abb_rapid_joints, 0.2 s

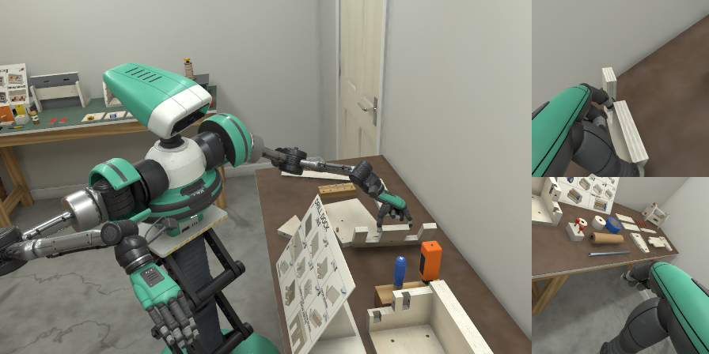R joints 99 94 -80 128 -112 67 -137, 449 -351 297, 17 -3 -99, 98 -8 17, 96, tips 15 -12 123, 21 106 124, 4 106 125, -13 107 122, -28 104 102. L joints 22 54 -10 98 32 -75 57, 542 439 113, 12 -13 -98, -76 -65 -1, 56, tips 15 1 125, 15 -94 126, 6 -45 63, -10 -43 56, -22 -42 51. Torso joints 310. Base. Camera 1049 -671 971, -61 63 -48, 75 66 -8
T_ROB_R: MoveAbsJ [99.1,94.2,-80.1,128.4,-111.5,66.8,-137.3], vmax, fine, tool0;
T_ROB_R: g_MoveTo 96.0;
T_ROB_R: Set_thumb [15.0,-12.0,123.1];
T_ROB_R: Set_index [21.1,105.7,124.2];
T_ROB_R: Set_middle [4.0,106.2,125.3];
T_ROB_R: Set_ring [-12.5,106.7,121.6];
T_ROB_R: Set_little [-28.2,104.4,102.2];
T_ROB_L: MoveAbsJ [22.0,54.2,-10.3,98.0,32.2,-74.9,57.3], vmax, fine, tool0;
T_ROB_L: g_MoveTo 55.9;
T_ROB_L: Set_thumb [15.1,1.3,124.5];
T_ROB_L: Set_index [15.3,-94.3,125.6];
T_ROB_L: Set_middle [6.3,-44.9,62.6];
T_ROB_L: Set_ring [-9.8,-42.5,55.9];
T_ROB_L: Set_little [-22.2,-42.0,50.8];
Set_torso [310.2];
Set_base [0.0,0.0,0.0];

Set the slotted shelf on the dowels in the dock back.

T_ROB_R: MoveAbsJ [99.0,94.2,-80.2,128.4,-111.6,66.6,-137.3], vmax, fine, tool0;
T_ROB_L: MoveAbsJ [22.2,56.3,-7.8,99.9,35.2,-77.4,56.5], vmax, fine, tool0;
T_ROB_L: g_MoveTo 40.4;
T_ROB_L: Set_thumb [15.5,-16.2,125.6];
T_ROB_L: Set_index [15.9,-75.6,126.5];
T_ROB_L: Set_ring [-9.9,-42.3,56.1];
T_ROB_L: Set_little [-21.9,-42.0,50.7];
Set_base [0.1,0.0,0.0];
